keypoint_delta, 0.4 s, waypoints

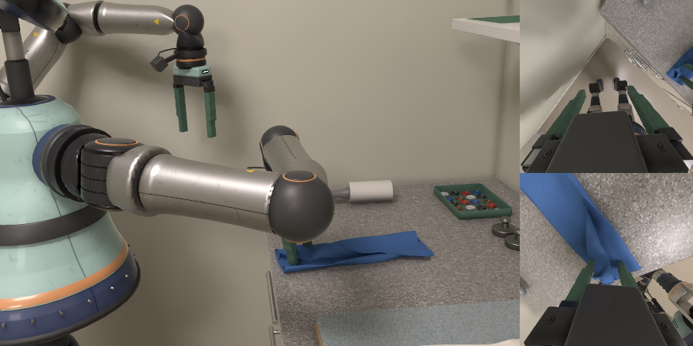R 52 491 997, 14 97 20, -56 24 -79, 44. L -152 302 1225, 0 100 0, 75 0 -66, 80. Camera 1428, -2 32 95, 100 5 0

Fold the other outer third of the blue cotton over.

R503477501488503496498498499 L500500500
